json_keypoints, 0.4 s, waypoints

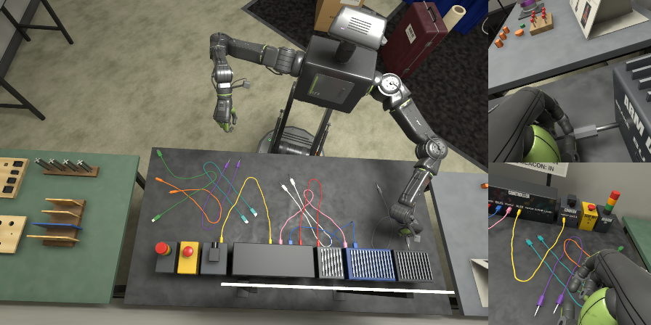R 362 -348 230, 3 38 -93, 100 -7 1, 4, tips 17 33 106, 18 61 108, 6 44 74, -10 40 66, -21 39 59. L 542 515 39, 30 14 -95, 43 -90 0, 0, tips 16 -38 106, 19 -53 108, 7 -45 63, -10 -43 56, -22 -42 51. Base. Camera 949 -183 1258, -40 -7 -92, -29 96 6
{"right": {"points": [357.9, -393.2, 341.0, 350.2, -347.1, 229.8, 374.0, -348.8, 230.0], "thumb": [17.2, 33.3, 106.4], "index": [18.1, 60.9, 107.9], "middle": [6.3, 43.6, 74.1], "ring": [-9.8, 40.1, 66.0], "little": [-21.5, 39.2, 59.4]}, "left": {"points": [506.4, 498.8, 152.6, 546.1, 506.2, 39.2, 537.6, 524.3, 39.1], "thumb": [16.2, -37.8, 106.4], "index": [18.8, -53.3, 108.5], "middle": [6.6, -45.2, 63.4], "ring": [-10.0, -42.9, 56.0], "little": [-22.1, -41.6, 50.8]}, "base": [0.0, 0.0, 0.000]}

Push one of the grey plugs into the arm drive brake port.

{"right": {"points": [356.6, -393.0, 341.4, 348.9, -346.8, 230.3, 372.8, -348.4, 230.6], "thumb": [17.2, 33.2, 106.4], "index": [17.8, 60.7, 107.0], "middle": [5.9, 43.8, 74.3], "ring": [-10.1, 40.5, 65.8], "little": [-21.1, 39.2, 59.0]}, "left": {"points": [515.4, 501.4, 154.4, 555.7, 509.1, 41.2, 547.1, 527.2, 41.1], "thumb": [17.6, -43.2, 104.2], "index": [19.5, -48.0, 105.3], "middle": [6.5, -44.6, 63.7], "ring": [-10.4, -43.5, 56.2], "little": [-21.0, -39.9, 52.6]}, "base": [0.1, 0.0, 0.000]}
